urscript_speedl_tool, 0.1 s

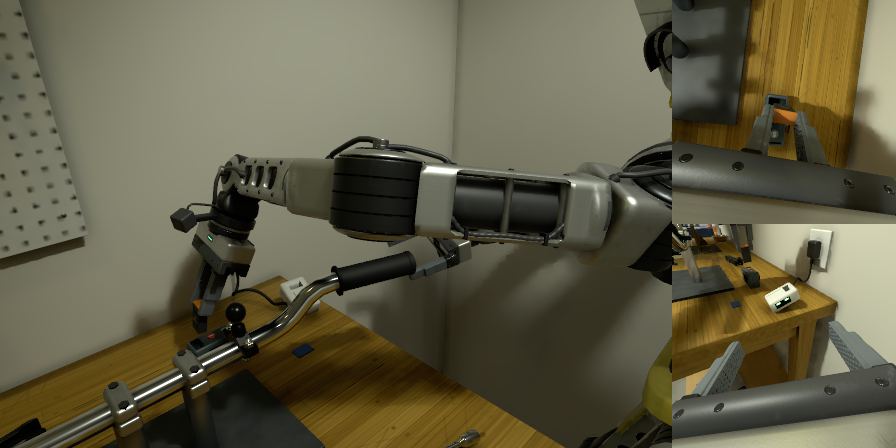R 112 391 778, -94 25 -21, -27 -21 94, 100. L -231 355 582, -42 88 -21, -59 -9 80, 25. Camera 1370, -2 37 93, 100 6 0

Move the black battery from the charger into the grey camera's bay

speedl(in_tool([0.000, 0.000, 0.000, 0.00, 0.00, 0.00]), a=5) # right
rq_move(23) # right
speedl(in_tool([0.014, -0.027, 0.041, 0.01, 0.07, -0.36]), a=5) # left
rq_move(255) # left
